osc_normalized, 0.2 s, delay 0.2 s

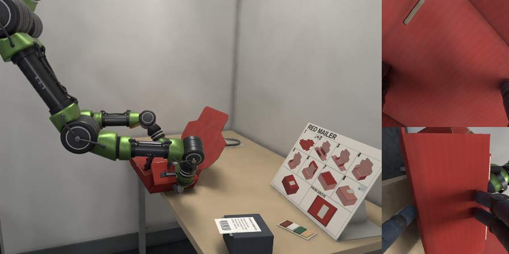R 583 -151 81, -3 92 -39, -1 39 92, 67, tips 0 -43 146, 12 42 147, -12 41 147. L 593 72 16, 0 1 -100, 64 -77 0, 126, tips 0 75 145, 12 -74 147, -12 -74 147. Base. Camera 234 -1253 553, 34 91 -24, 94 -35 2

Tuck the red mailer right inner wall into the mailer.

[-0.003, 0.034, 0.012, -0.083, -0.014, -0.001, -0.04, 0.000, 0.000, 0.000, 0.000, 0.000, 0.000, 0.000, 0.000, 0.000, 0.000, 0.000, 0.000, 0.000, 0.000, 0.000, -0.85, 0.000, 0.000, 0.000, 0.000, 0.000, 0.000, 0.000, 0.000, 0.000, 0.000, 0.000, 0.000]
